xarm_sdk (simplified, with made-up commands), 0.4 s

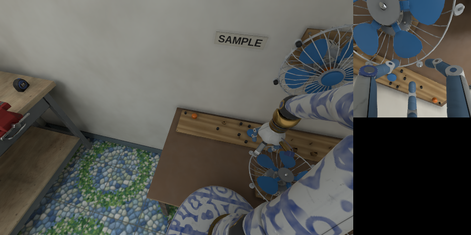R 414 -102 935, 0 0 -100, 3 100 0, 64, tips 0 -40 147, 35 20 147, -34 20 147. Base. Camera 14 168 1547, 61 14 -78, 23 -97 0
arm.set_servo_cartesian([414.0, -101.9, 934.8, 180.0, 0.0, 178.1])
arm.set_gripper_position(380)
arm.move_thumb(0.0, -39.6, 146.9)
arm.move_index(34.7, 19.7, 146.6)
arm.move_middle(-34.4, 20.2, 146.8)
base.move(0.0, 0.0, 0.0)

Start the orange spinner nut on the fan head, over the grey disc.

arm.set_servo_cartesian([471.4, -14.1, 920.6, 179.9, 0.4, 178.6])
arm.move_thumb(0.0, -39.5, 147.0)
arm.move_index(34.5, 19.5, 146.7)
arm.move_middle(-35.0, 20.9, 146.8)
base.move(0.0, 0.1, 0.0)
